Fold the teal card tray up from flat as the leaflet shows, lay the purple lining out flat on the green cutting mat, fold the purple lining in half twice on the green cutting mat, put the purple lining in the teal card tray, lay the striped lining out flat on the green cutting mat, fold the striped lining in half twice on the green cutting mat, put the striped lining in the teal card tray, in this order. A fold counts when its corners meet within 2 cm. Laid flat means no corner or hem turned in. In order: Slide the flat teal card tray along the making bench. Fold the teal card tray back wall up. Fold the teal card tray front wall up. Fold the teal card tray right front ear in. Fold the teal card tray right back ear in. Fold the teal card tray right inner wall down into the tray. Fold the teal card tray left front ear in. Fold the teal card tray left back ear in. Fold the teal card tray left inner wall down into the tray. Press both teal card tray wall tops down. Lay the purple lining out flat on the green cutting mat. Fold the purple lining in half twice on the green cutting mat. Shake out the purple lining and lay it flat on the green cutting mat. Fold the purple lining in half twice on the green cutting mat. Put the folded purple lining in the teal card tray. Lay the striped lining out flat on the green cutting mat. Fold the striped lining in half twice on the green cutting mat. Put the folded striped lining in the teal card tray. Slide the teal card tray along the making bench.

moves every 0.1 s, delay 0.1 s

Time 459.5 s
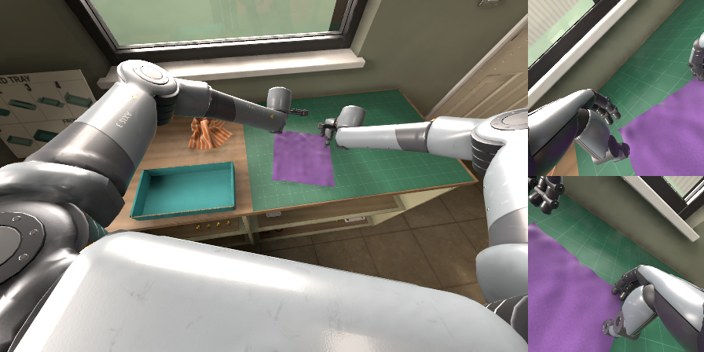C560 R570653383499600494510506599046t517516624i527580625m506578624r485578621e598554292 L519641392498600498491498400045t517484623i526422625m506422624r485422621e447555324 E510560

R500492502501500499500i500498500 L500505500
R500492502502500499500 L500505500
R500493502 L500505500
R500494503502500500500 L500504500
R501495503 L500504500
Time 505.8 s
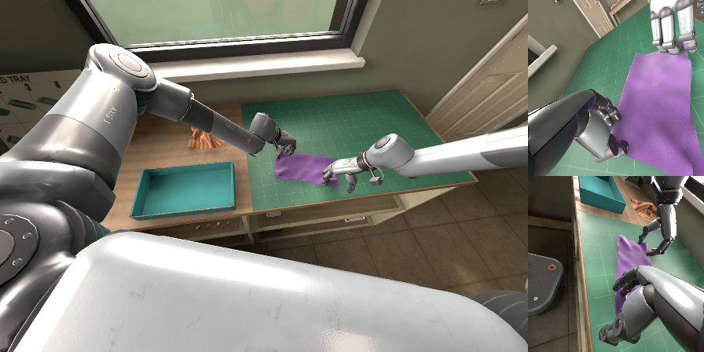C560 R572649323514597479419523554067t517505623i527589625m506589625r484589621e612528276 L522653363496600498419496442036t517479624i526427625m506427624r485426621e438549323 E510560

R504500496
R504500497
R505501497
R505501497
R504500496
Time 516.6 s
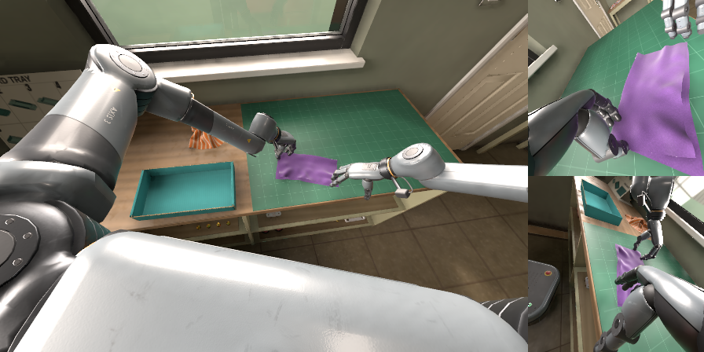C560 R578644317503599487417510555096t517487622i529606623m506607625r482607621e625536255 L522653363496600498418496442036t517479624i526427625m506427624r485426621e438550323 E510560

hold
hold
Li500498500
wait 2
R500499501501500500500 L499497499
R500498502 L499493498
R500496502501501501500 L500489496i500500499
R500495502502501501500 L499489493i500501500
R500494502502501501500 L498490490500500501500
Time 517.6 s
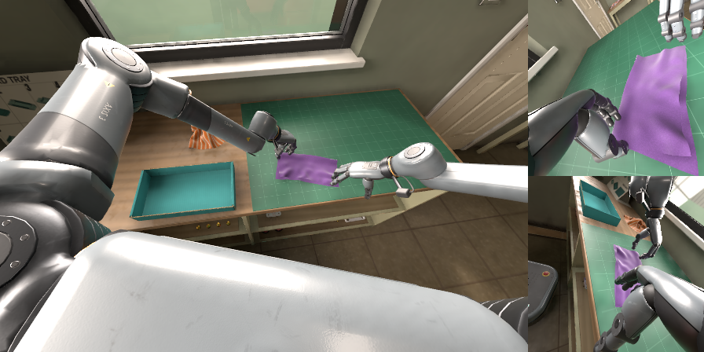C560 R578643317502599488418508556096t517487622i529606623m506607625r482607621e625535254 L521650361496600498419495442037t517479624i526426624m506427624r485426621e437547323 E510560

R500493503502502501500 L497492485
R501493504502502501500 L496494482499500501500i500501500
R501494504502501501500 L496496480
R501494503502501501500 L496497478499500501500
R501494503503502501500 L496498477499500502500e493495498
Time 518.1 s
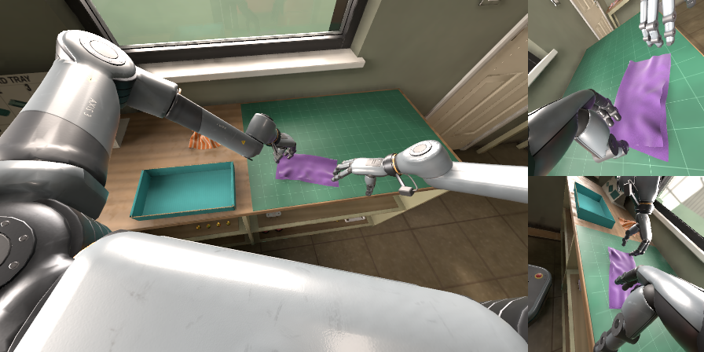C560 R578640319500600492419505558096t517487622i529606623m506607625r482607621e626535251 L519646353494600497419494442036t517479624i526427625m506427624r485426621e432545322 E510560

R501494503503502502500 L495498478499500502500
R501494503502501502500 L496498479
R501494503502501501500 L496498481499500501500
R500495502 L496499483
R500496502501501500500 L497499486499500501500
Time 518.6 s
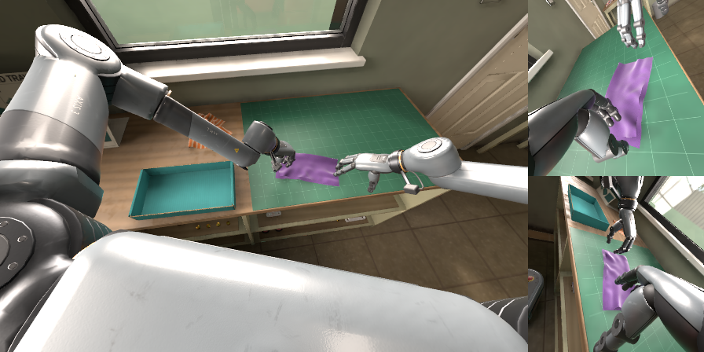C560 R579635321498600497420500561096t517487622i529606623m506607625r482607621e626534248 L517644341492600496419491442036t517479624i526427625m506427624r485426621e428543321 E510560

R500498501 L498499489
R500499500 L499499494
R500499500500500501500
hold
hold
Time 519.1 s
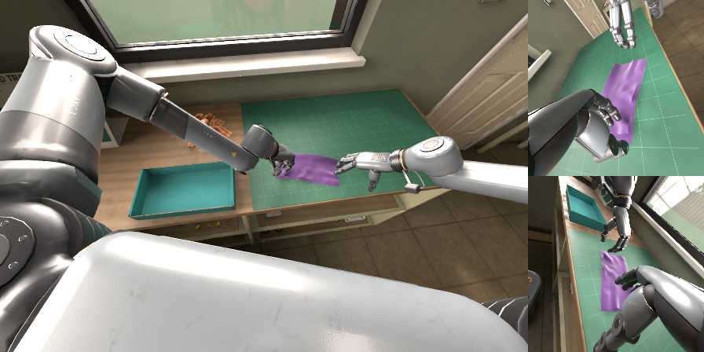C560 R579634322497600497421499561096t517487622i529606623m506607625r482607621e627534247 L516644337491599495419490442036t517479624i526427625m506427624r485426621e426543320 E510560

hold
L500500499
hold
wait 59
L500502500
L499503500
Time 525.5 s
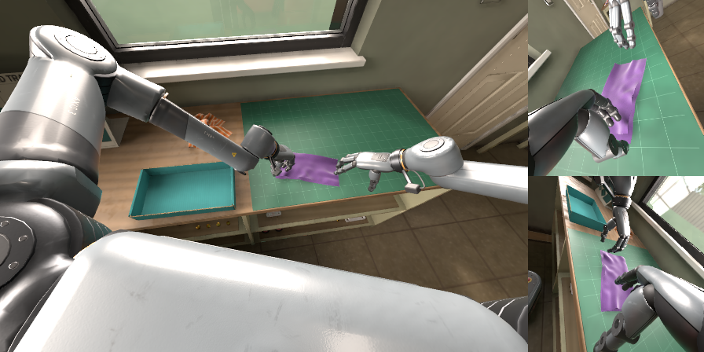C560 R579634322497600497421499561096t517487622i529606623m506607625r482607621e627534247 L516644337491599495419490442036t517479624i526427625m506427624r485426621e426543320 E510560

L498505500
L498506500
L498506500
L498506500
L498507500
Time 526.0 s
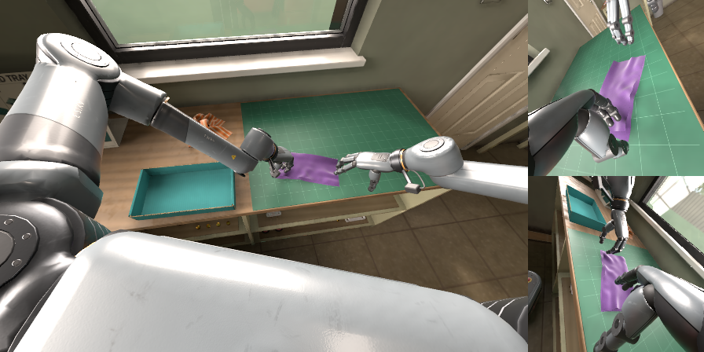C560 R579634322497600497421499561096t517487622i529606623m506607625r482607621e627534247 L515647337491599495419490442036t517479624i526427625m506427624r485426621e426545320 E510560

L499507500
L499506500
L499505500
L499505499
L499504499
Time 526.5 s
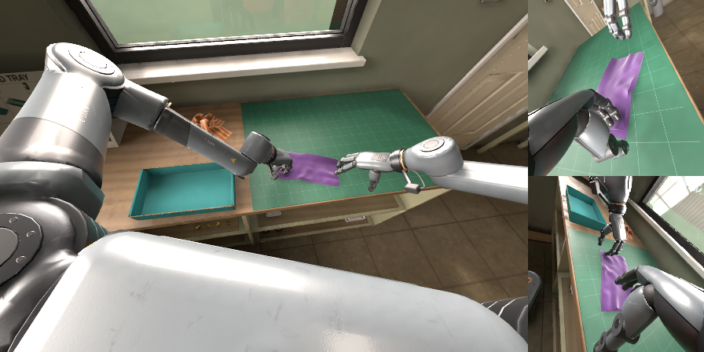C560 R579634322497600497421499561096t517487622i529606623m506607625r482607621e627534247 L515650337491599495419490442036t517479624i526427625m506427624r485426621e426548320 E510560

L499502500
hold
hold
hold
L500500500
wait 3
L500501500
hold
hold
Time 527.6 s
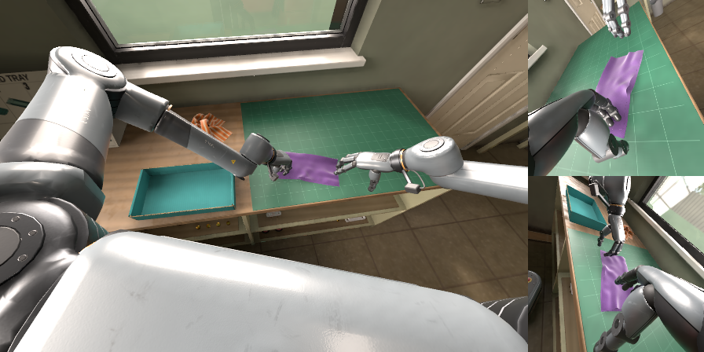C560 R579634322497600497421499561096t517487622i529606623m506607625r482607621e627534247 L515651337491599495419490442036t517479624i526427625m506427624r485426621e426549320 E510560

hold
L499501500
L498501499
L496501499
L495501499
L494501499
L493500498
